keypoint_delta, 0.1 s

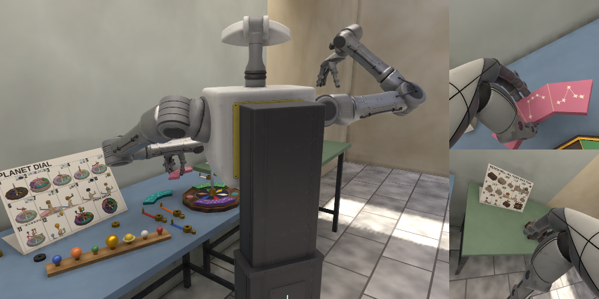R 469 90 1467, 0 100 0, -33 0 94, 104, tips 9 -10 133, 25 112 135, 7 113 135, -11 113 131. L -241 493 1442, 2 100 5, 90 0 -43, 42, tips 14 -21 134, 26 -80 135, 7 -80 135, -11 -47 60. Base. Camera 611, 0 26 97, 100 1 0

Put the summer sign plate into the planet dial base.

R500500500 L500500500487500507514500494t501478495i499511498m499510498r500500500 B497451544
